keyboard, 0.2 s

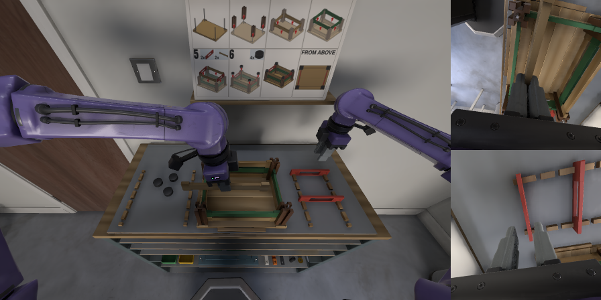R 354 449 405, 0 100 0, -1 0 -100, 26. L -1 387 237, 17 98 0, 1 0 100, 7. Base. Camera 592, 0 72 69, 100 0 0

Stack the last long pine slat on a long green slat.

L> d22 f3 s11 x2
